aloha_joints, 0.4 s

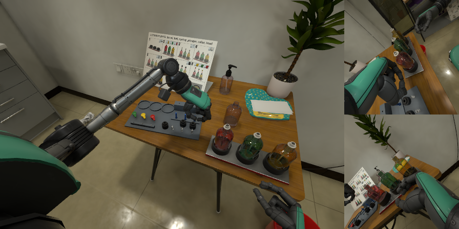R joints -23 43 -29 120 82 25 25, 376 -101 818, 53 84 -14, 84 -54 0, 15, tips 15 32 124, 23 61 125, 6 62 125, -10 40 66, -22 39 60. L joints 43 37 -30 96 77 -85 -46, 499 147 886, 0 0 -100, -19 98 0, 0, tips 17 -37 106, 20 -52 107, 6 -44 65, -10 -42 57, -22 -41 52. Torso joints 248. Base. Head 27 39. Camera 128 39 1303, 61 35 -71, 45 -89 -5
[0.754, 0.646, -0.515, 1.678, 1.347, -1.483, -0.806, 0.00, 0.017, -0.037, 0.106, 0.020, -0.052, 0.107, 0.006, -0.044, 0.065, -0.010, -0.042, 0.057, -0.022, -0.041, 0.052, -0.404, 0.744, -0.503, 2.093, 1.428, 0.429, 0.431, 0.15, 0.015, 0.032, 0.124, 0.023, 0.061, 0.125, 0.006, 0.062, 0.125, -0.010, 0.040, 0.066, -0.022, 0.039, 0.060, 0.248, 0.000, 0.000, 0.000, 0.470, 0.679]

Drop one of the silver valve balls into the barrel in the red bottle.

[0.872, 0.479, -0.623, 1.663, 1.245, -1.488, -0.645, 0.00, 0.018, -0.040, 0.105, 0.020, -0.049, 0.105, 0.006, -0.044, 0.065, -0.010, -0.041, 0.058, -0.021, -0.040, 0.053, -0.404, 0.744, -0.503, 2.093, 1.427, 0.429, 0.431, 0.16, 0.015, 0.031, 0.124, 0.023, 0.061, 0.125, 0.006, 0.062, 0.125, -0.010, 0.041, 0.066, -0.021, 0.039, 0.060, 0.248, 0.000, 0.000, 0.000, 0.469, 0.679]
